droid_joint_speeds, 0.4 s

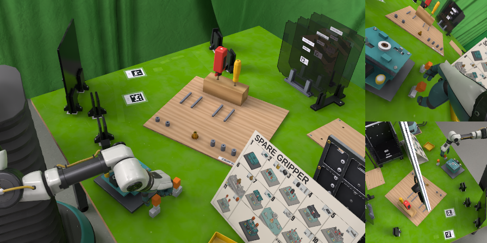R joints 6 40 92 56 -63 -27, 461 -413 87, 1 0 -100, 91 42 0, 52, tips 15 13 124, 23 80 126, 6 80 125, -10 40 66, -21 39 60. Torso joints 405. Base. Camera 209 -1162 1088, 31 69 -66, 92 -38 3

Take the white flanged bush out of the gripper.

[-0.16, 0.06, 0.59, -0.16, -0.18, 0.50, 0.46, 0.000, 0.000, 0.000, 0.000, 0.000, 0.000, 0.000, 0.000, 0.000, 0.000, 0.000, 0.000, 0.000, 0.000, 0.000, 0.000, 0.000, 0.000, 0.000]
